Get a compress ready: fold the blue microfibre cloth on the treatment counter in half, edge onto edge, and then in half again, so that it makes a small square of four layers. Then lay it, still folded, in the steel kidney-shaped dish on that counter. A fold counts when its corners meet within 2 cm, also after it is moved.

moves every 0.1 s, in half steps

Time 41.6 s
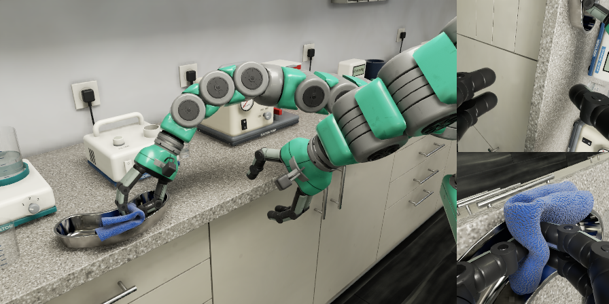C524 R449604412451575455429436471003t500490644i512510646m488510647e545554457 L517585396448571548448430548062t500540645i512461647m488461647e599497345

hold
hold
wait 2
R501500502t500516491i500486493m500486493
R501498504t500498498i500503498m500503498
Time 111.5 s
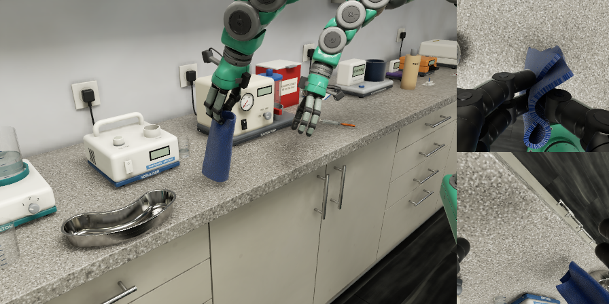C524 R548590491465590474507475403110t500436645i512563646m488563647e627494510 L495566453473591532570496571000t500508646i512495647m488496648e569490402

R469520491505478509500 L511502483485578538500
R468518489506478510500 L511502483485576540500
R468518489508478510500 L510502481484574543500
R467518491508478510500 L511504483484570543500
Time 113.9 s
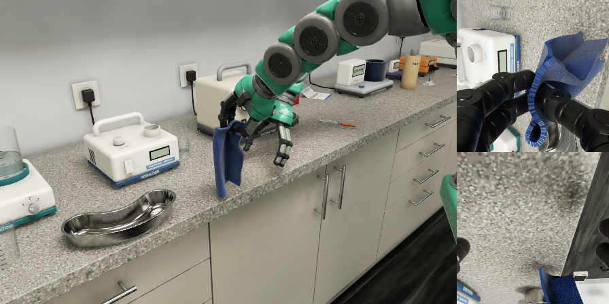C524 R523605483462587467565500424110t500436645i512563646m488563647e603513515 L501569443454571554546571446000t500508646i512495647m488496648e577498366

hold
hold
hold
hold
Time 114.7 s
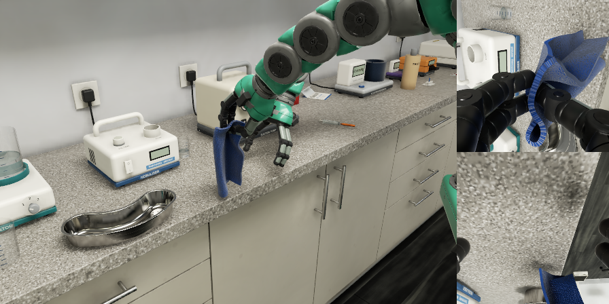C524 R523605483462587467565500424110t500436645i512563646m488563647e603513515 L501569443454571554546571446000t500508646i512495647m488496648e577498366

L514502482503502501500
L531502464503502503500
L540502453504500505500
L538508453503500503500
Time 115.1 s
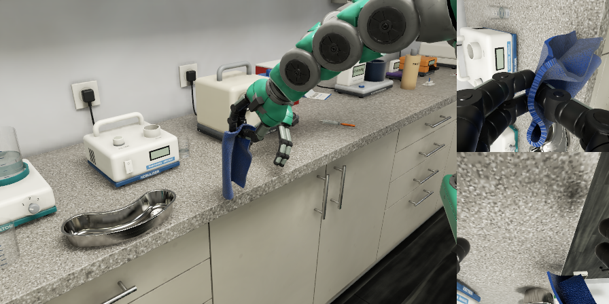C524 R523605483462587467565500424110t500436645i512563646m488563647e603513515 L507569436452568556544573448000t500508646i512494647m488496648e582498359

L534526461505502502500
L523534470508500503500
L513546484508500505500
L503550497507500506500
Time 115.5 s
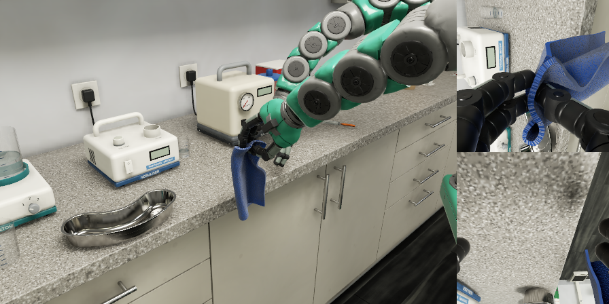C524 R523605483462587467565500424110t500436645i512563646m488563647e603513515 L511576431450564559542577451000t500507646i512494647m488496648e586503351

L491546510506502504500
L484534519
L478522526503500503500
L477512528
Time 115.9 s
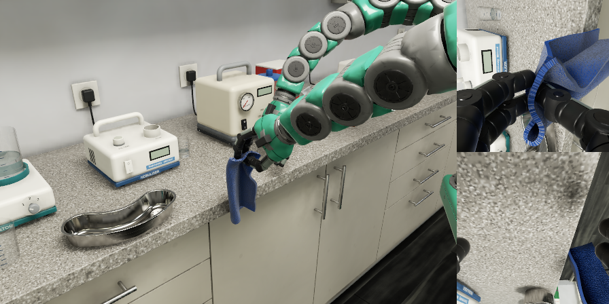C524 R523605483462587467565500424110t500436645i512563646m488563647e603513515 L508584435449561561539579454000t500507646i512494647m488496648e580508352

L474506532
L473504530503500501500
L475506531503500503500
L475506531
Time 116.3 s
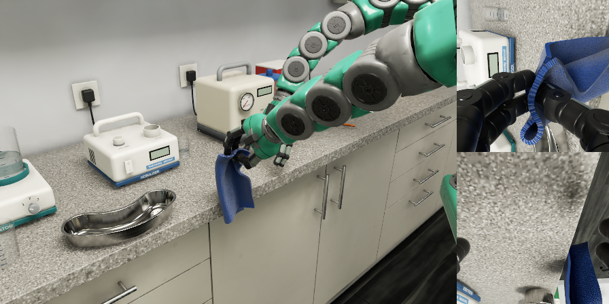C524 R523605483462587467565500424110t500436645i512563646m488563647e603513515 L502585442448559562538581455000t500507646i512494647m488496648e575510358

L475504531
L475504531503500501500
L475502529503500503500
L477504528
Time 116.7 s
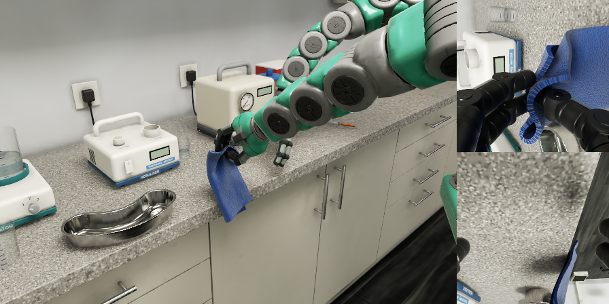C524 R523605483462587467565500424110t500436645i512563646m488563647e603513515 L497585448448558563537582456000t500507646i512494647m488496648e569512363

L488504518
L496502506
L500500500501498502500
hold
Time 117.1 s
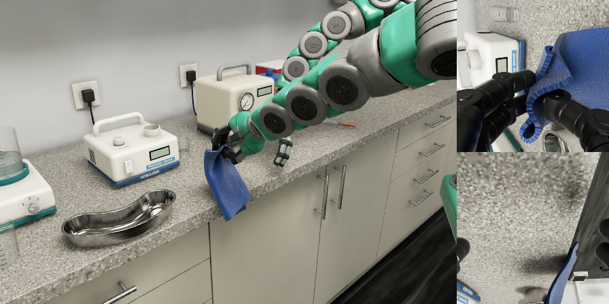C524 R523605483462587467565500424110t500436645i512563646m488563647e603513515 L496586450447557563537582456000t500507646i512494647m488496648e568512366

hold
hold
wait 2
L489506511
L479512523
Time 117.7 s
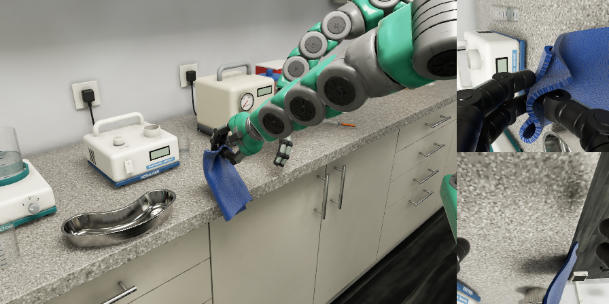C524 R523605483462587467565500424110t500436645i512563646m488563647e603513515 L494587451447557563537582456000t500507646i512494647m488496648e567513367

L475516529
L474516527
L476518526
L480524525
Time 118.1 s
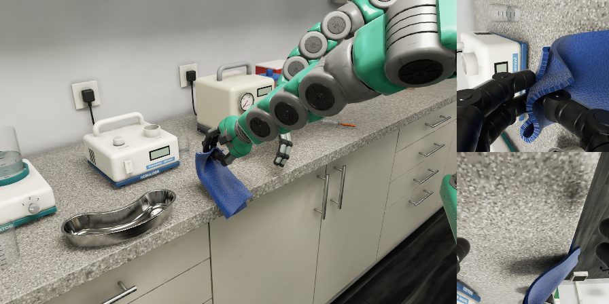C524 R523605483462587467565500424110t500436645i512563646m488563647e603513515 L489590457447557563537582456000t500507646i512494647m488496648e562516372

L483530524
L484532519
L484530519
L485526517
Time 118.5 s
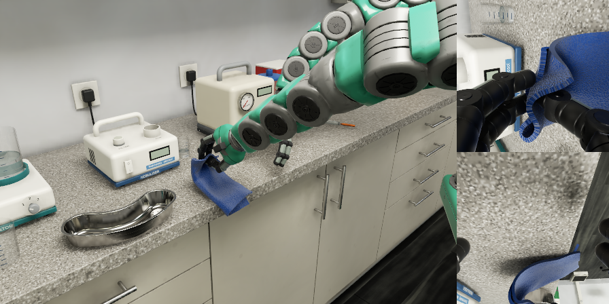C524 R523605483462587467565500424110t500436645i512563646m488563647e603513515 L486597461447557563537582456000t500507646i512494647m488496648e557521377

L491516510
L497506503
hold
hold
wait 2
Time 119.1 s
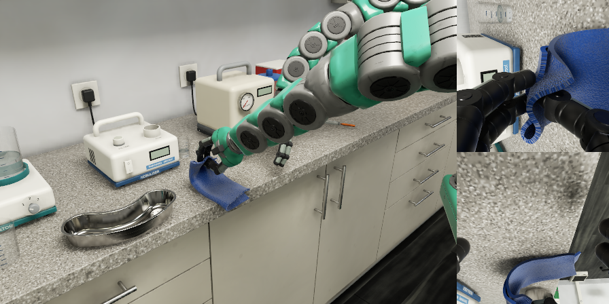C524 R523605483462587467565500424110t500436645i512563646m488563647e603513515 L485598462447557563537582457000t500507646i512494647m488496648e556523379

hold
L489508511490502491500
L481518522481502484500
L477522528475500480500
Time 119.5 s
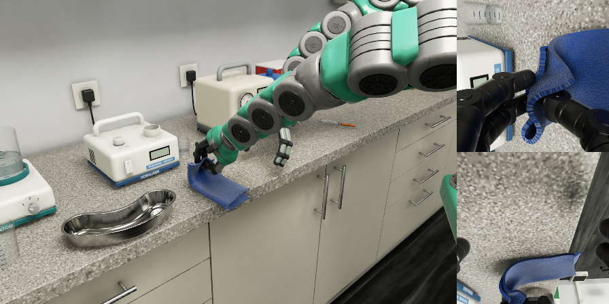C524 R523605483462587467565500424110t500436645i512563646m488563647e603513515 L482601465452566558542575449000t500508646i512494647m488496648e554523383

L477522528473498480500
L480518525473498480500
L485520521475500480500
L488522518475500480500
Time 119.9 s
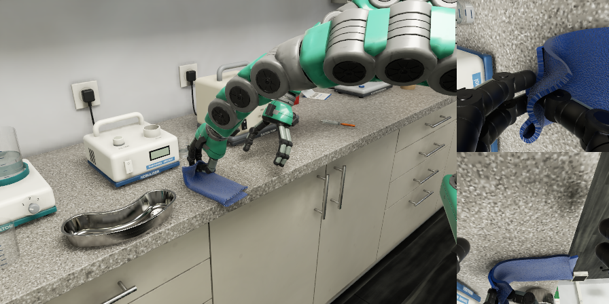C524 R523605483462587467565500424110t500436645i512563646m488563647e603513515 L479606469463582545552558437000t500508646i512495647m488496648e550522400

L487522516473498480500
L487522516473498480500
L489520517476500482500
L494510513485500489500
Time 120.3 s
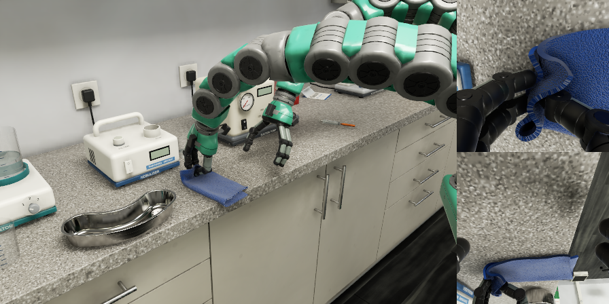C524 R523605483462587467565500424110t500436645i512563646m488563647e603513515 L477610471474591531559540430000t500508646i512495647m488496648e547526419

hold
hold
L500502500498500501500
Lt500476486m500520489
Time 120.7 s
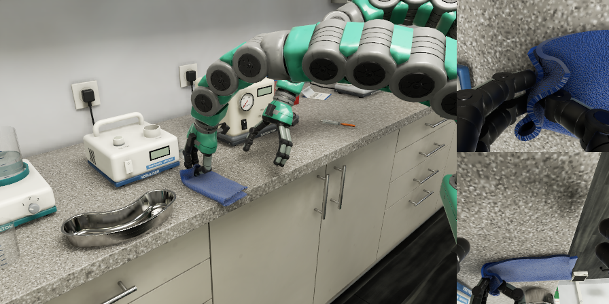C524 R523605483462587467565500424110t500436645i512563646m488563647e603513515 L477611472476593528560537429000t500508646i512495647m488496648e546527422

L496500501t500486492i500509495m500510494
L494500502499498498500t500506498i500491499m500491498
L493500505t500520500i500482500m500484499
L493498509500500500500t500523500i500479500m500477499
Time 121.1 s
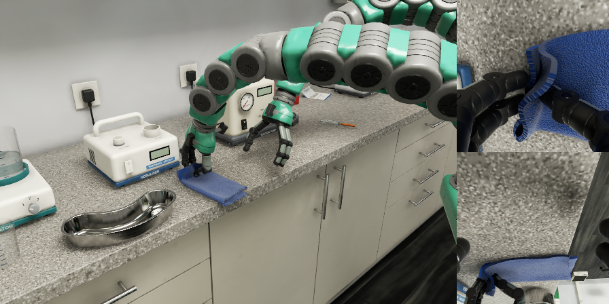C524 R523605483462587467565500424110t500436645i512563646m488563647e603513515 L476611473476593528560537429015t500517645i512485646m488486646e546528424

L490496513t500519501i500481501m500479500
L489494515t500512500i500490500m500488500
L488488518i500496500m500496500
L486480518t500505500
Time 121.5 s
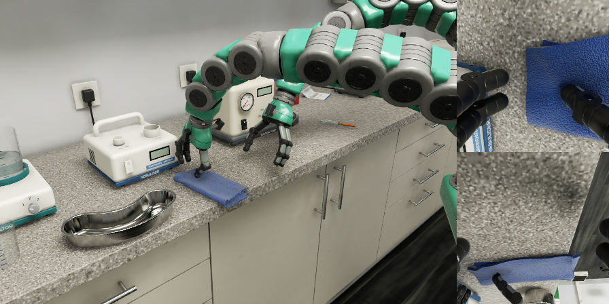C524 R523605483462587467565500424110t500436645i512563646m488563647e603513515 L473608476476593528560537429044t500533645i512472646m488471646e545530428

L487470516t500501500
L493462509t500497500e505498518
L498444501t500496500e509484507
L506436493
